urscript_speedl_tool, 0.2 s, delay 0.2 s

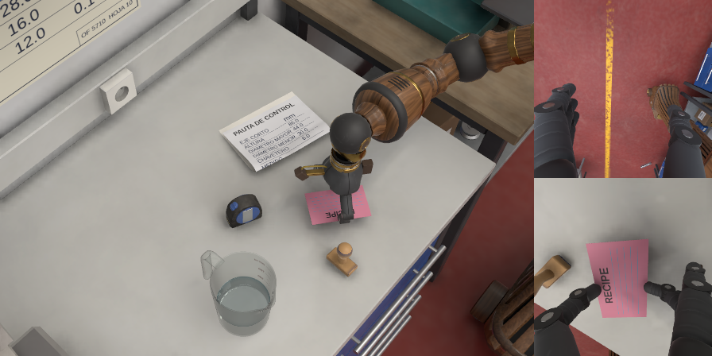R 174 1266 772, 0 100 -2, -18 2 98, 58, tips 0 -40 137, 23 91 139, 0 36 136, -23 83 143. L 1090 837 -49, 0 100 0, -75 0 66, 126, tips 0 76 145, 23 -74 147, 0 -74 147, -23 -74 147. Camera 1310, 2 84 55, 100 -2 0

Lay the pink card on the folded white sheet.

speedl(in_tool([0.059, 0.203, -0.013, -0.01, -0.01, -0.36]), a=5) # right
rq_move(168) # right
set_thumb([0.000, 0.000, 0.000]) # right
set_index([0.000, -0.010, 0.009]) # right
set_middle([0.000, 0.000, 0.000]) # right
set_ring([0.000, 0.000, 0.000]) # right
speedl(in_tool([0.000, 0.000, 0.000, 0.00, 0.00, 0.00]), a=5) # left
rq_move(0) # left
set_thumb([0.000, 0.000, 0.000]) # left
set_index([0.000, 0.000, 0.000]) # left
set_middle([0.000, 0.000, 0.000]) # left
set_ring([0.000, 0.000, 0.000]) # left
